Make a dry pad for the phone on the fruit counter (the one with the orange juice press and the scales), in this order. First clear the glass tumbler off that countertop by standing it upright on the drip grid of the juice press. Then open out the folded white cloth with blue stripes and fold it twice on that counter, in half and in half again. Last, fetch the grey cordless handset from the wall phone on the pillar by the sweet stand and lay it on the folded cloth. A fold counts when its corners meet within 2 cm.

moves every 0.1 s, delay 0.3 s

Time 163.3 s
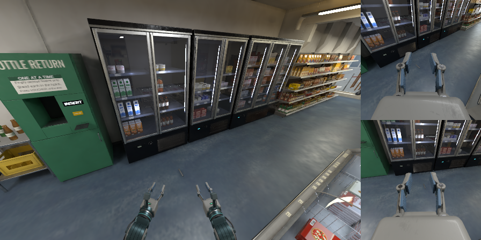C529 R535663347476510596597494525043e573711238 L474663348524510597597505476044e437711235 E500529

B571498457
B568498459
B566498460
B564498461
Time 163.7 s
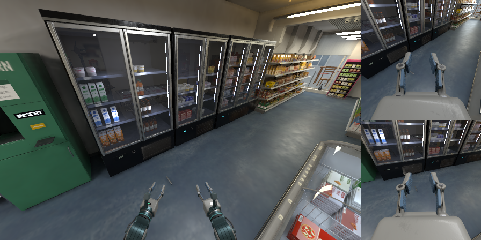C529 R535663347476510596597494525043e573711238 L474663347524510597597505476044e437711236 E500528

B562498463
B558498465
B555499467
B551499469
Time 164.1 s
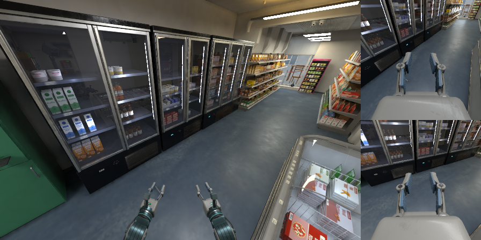C529 R535663347476510596597494525043e573711239 L474663347524510597597505476044e437711236 E500528

B548499471
B544499474
B539499477
B534499480
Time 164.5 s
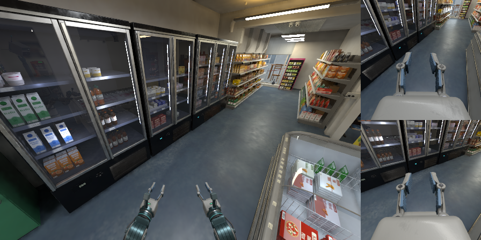C529 R534663347476510596597494525043e572711239 L474663347524510597597505476044e437711237 E500529

B529500482
B524500485
B519500488
B514500492
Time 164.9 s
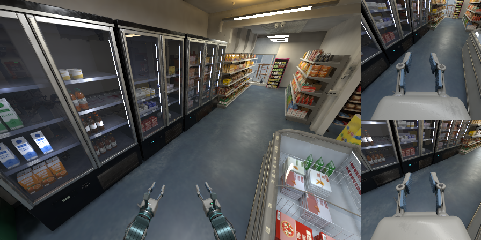C529 R534663347476510596597495525043e572711239 L474663347524510597597505476044e437711238 E500529

B509500495
hold
hold
hold
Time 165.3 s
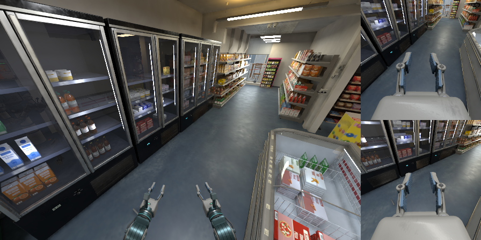C529 R534663347476510596597495525043e572711240 L474663347524510597597505476044e436711239 E500529

B501500500
B504500499
B508500497
B512500496
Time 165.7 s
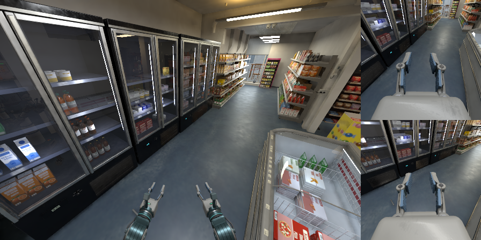C529 R534663348476510597597495525043e572711241 L474663348524510597597505476044e436711241 E500528

B516500495
B521500493
B526500492
B530500491
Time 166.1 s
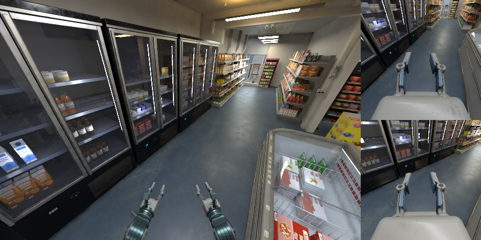C529 R534663348476510597597495525043e572711241 L474663348524510597597505476044e436711240 E500528

B533499490
B537499488
B541499487
B545500486
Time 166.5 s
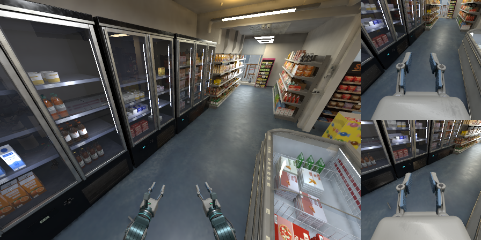C529 R534663348476510597597495525043e572711240 L474663348524510597597505476044e436711239 E500528

B549499485
B552499484
B555499483
B557499482
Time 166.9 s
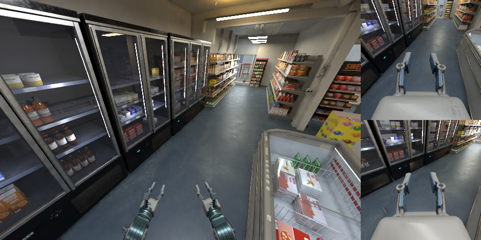C529 R534663348476510597597495525043e572711239 L474663348524510597597505476044e436711238 E500528

B561499481
B563499480
B565499479
B567498479
